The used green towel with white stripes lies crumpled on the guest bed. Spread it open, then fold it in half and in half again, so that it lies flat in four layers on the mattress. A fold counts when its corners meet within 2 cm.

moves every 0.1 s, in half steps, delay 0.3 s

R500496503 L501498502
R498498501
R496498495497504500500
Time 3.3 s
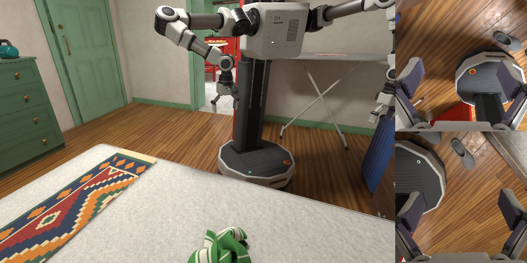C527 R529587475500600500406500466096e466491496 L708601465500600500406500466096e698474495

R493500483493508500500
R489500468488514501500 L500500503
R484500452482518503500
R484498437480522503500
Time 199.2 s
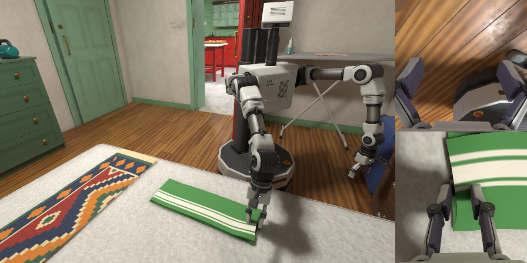C527 R544647368490598481410499543026e546554447 L708679466500600500406500466096e698553495

R471488504503502508534
R478500504503502508500
R490500503
hold
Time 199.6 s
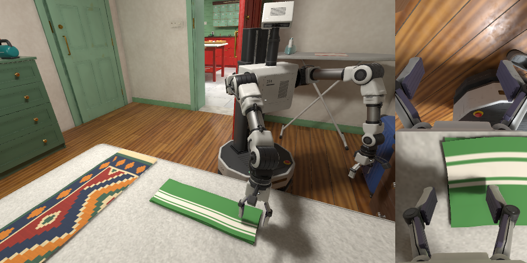C527 R542643368488598482410497543072e545551448 L708679466500600500406500466096e698552495

hold
hold
R501516502
R501534502
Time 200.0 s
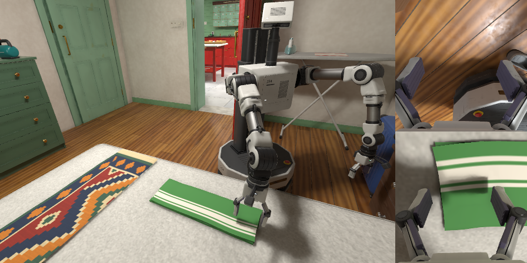C527 R540643368486598483410494544080e545552447 L708679465500600500406500466096e698552495

R501542502
R501530502500500500500
R498512504
R495504506500500500491
R493502508
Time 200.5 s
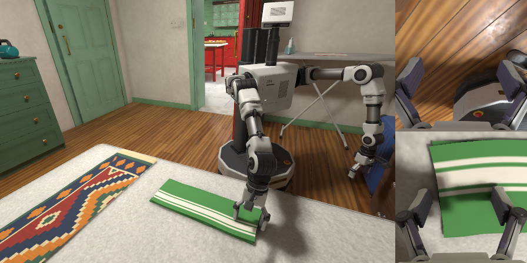C527 R540649368486598484410494544080e545557447 L708680465500600500406500466096e698552495

R492502509501502502487
R492504509
R492506509501502502490
R492506509
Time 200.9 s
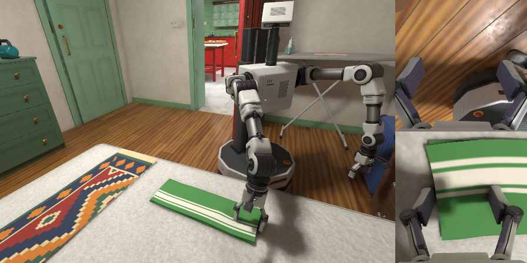C527 R539649369485598484410493543073e545557446 L708679466500600500406500466096e698552495

R490506507501500502490
R489506508
R492508509501500502492
R493508508
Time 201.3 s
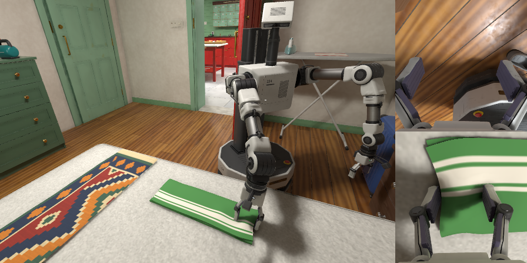C527 R538648370484597485411492544058e545556447 L708680466500600500406500466096e698553495

hold
hold
hold
R495508506500502500500
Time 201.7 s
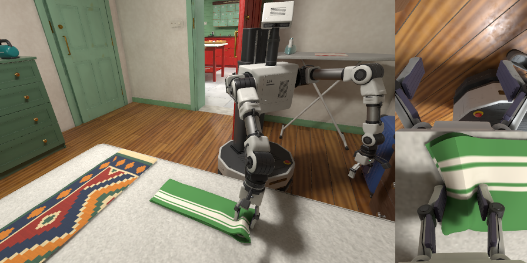C527 R536648370482597485411490544044e544555447 L708680466500600500406500466096e698553495

R493506508500502500491
R490506510
R489504508502500499490
R489504508500500497500
R490504507500500497490
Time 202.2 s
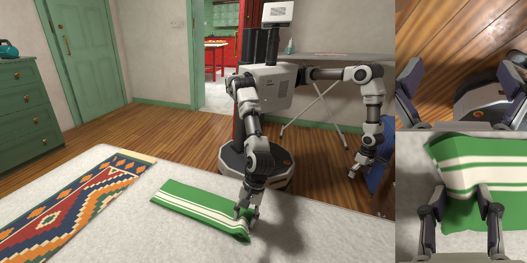C527 R536648371482597485411490544040e544555447 L708680466500600500406500466096e698553495

R490502510498500497500
R492502509498500497490
R493500508
R498498504500500497493
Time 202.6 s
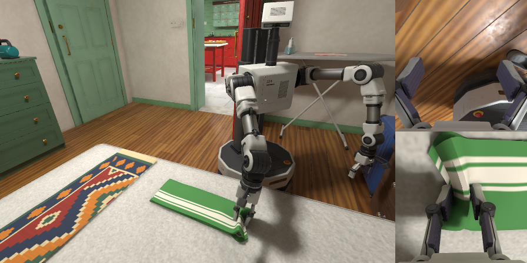C527 R534647372482597486411490544022e542553447 L708680466500600500406500466096e698553495

R500498503500500500493
R500496503
R501496502
R500496503499500498500
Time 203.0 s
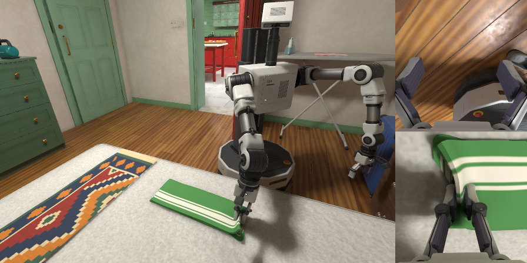C527 R533647372484598485411492544008e540552448 L708680466500600500406500466096e698553495

hold
hold
R501498502
hold
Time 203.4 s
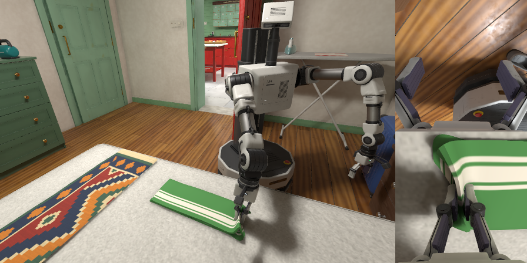C527 R533647372484597485411492544008e540551448 L708679465500600500406500466096e698552495

hold
R494474512498498494500
R488448521493496488500
R476428528492496486500
R469426528494498489500
R459424525497498492500
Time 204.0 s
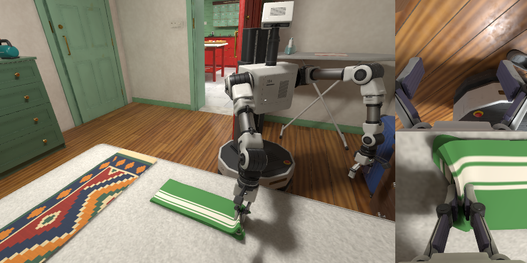C527 R532645373485598484410493544007e539550449 L708680465500600500406500466096e698552495

R459428523496498495500
R472450516
R489478508
hold
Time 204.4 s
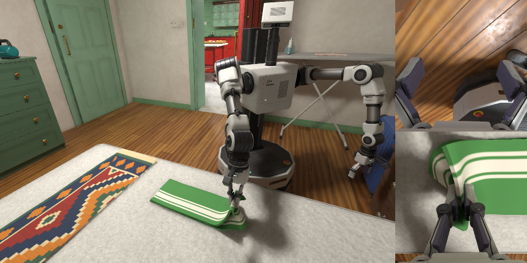C527 R527632377493598479409503542007e527536456 L708679466500600500406500466096e698552495

hold
hold
R501496504
hold
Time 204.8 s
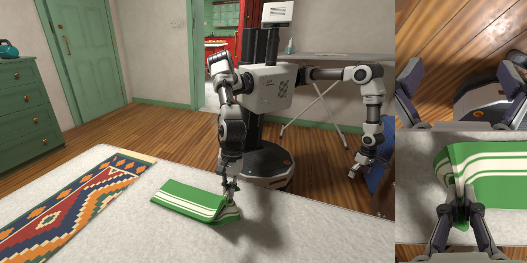C527 R523626379495597478409504542007e522532459 L708680466500600500406500466096e698553495

hold
hold
hold
hold
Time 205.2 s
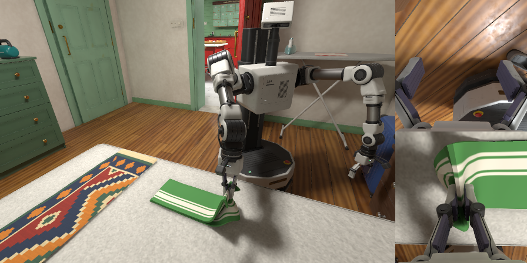C527 R523626379494598479409504542007e522532459 L708679465500600500406500466096e698552495

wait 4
R472476516498498491500
R443456530498496484500
R422448543498496477500
R422458543498496477500
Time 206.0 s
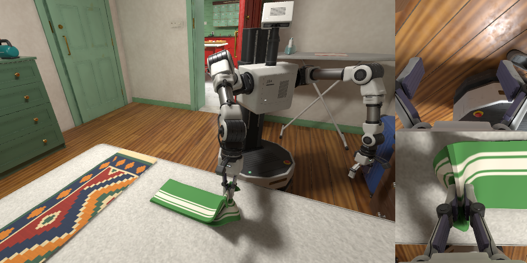C527 R523626379494598479409504542007e522532459 L708679465500600500406500466096e698552495

R419476545498496474500
R417490546498496474500
R417504546497496472500
R420514544497496472500
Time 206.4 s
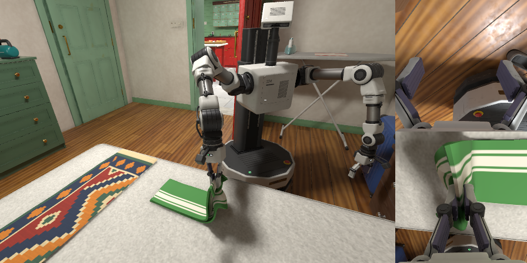C527 R510618386508597477410516539007e503530469 L708679466500600500406500466096e698552495

R426526542497496472500
R434532539496498478500
R439538535496498478500
R445538533496498481500
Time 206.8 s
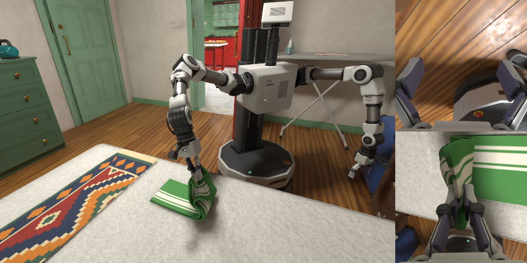C527 R494618394526593476413534536006e484539481 L708679466500600500406500466096e698553495

R462526523498500487500
hold
R501496504500500500500
hold
